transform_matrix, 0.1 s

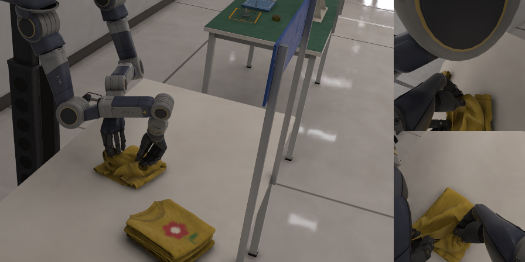R 432 -153 58, -30 -48 -83, 4 86 -51, 0, tips 17 44 125, 17 51 125, 4 50 127, -12 47 121, -28 49 109. L 346 -198 83, 24 -16 -96, -31 92 -23, 0, tips 15 -41 126, 20 -51 126, 6 -50 127, -13 -47 122, -28 -49 109. Base. Camera 1102 -1484 1051, -29 82 -50, 91 39 11
right matrix: -0.953 0.041 -0.300 0.432 0.187 0.859 -0.477 -0.153 0.238 -0.511 -0.826 0.058; gripper: 0.000; thumb: 0.017 0.044 0.125; index: 0.017 0.051 0.125; middle: 0.004 0.050 0.127; ring: -0.012 0.047 0.121; little: -0.028 0.049 0.109
left matrix: -0.921 -0.309 0.239 0.346 -0.352 0.922 -0.163 -0.198 -0.170 -0.234 -0.957 0.083; gripper: 0.000; thumb: 0.015 -0.041 0.126; index: 0.020 -0.051 0.126; middle: 0.006 -0.050 0.127; ring: -0.013 -0.047 0.122; little: -0.028 -0.049 0.109
base: 0.000 0.000 0.000

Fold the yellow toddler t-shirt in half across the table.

right matrix: -0.953 0.045 -0.301 0.434 0.186 0.870 -0.458 -0.153 0.241 -0.492 -0.837 0.062; thumb: 0.019 0.070 0.113; index: 0.019 0.036 0.119; middle: 0.005 0.040 0.122
left matrix: -0.921 -0.308 0.239 0.346 -0.351 0.922 -0.162 -0.198 -0.171 -0.233 -0.957 0.083; thumb: 0.019 -0.072 0.112; index: 0.019 -0.033 0.118; middle: 0.005 -0.039 0.121; little: -0.028 -0.050 0.109
